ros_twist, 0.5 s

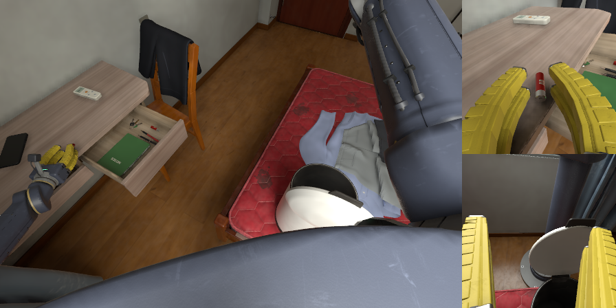R 183 -491 439, -60 76 -23, 79 62 -1, 110. L 708 489 167, 97 -16 -18, -16 -99 0, 26. Camera 88 -18 848, 53 -14 -84, -26 -97 0

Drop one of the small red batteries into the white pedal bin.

right_twist: {linear: {x: 0.000, y: 0.000, z: 0.000}, angular: {x: 0.00, y: 0.00, z: 0.00}}
right_gripper: {position: 0.110}
left_twist: {linear: {x: 0.007, y: -0.002, z: -0.012}, angular: {x: 0.00, y: 0.00, z: 0.00}}
left_gripper: {position: 0.025}
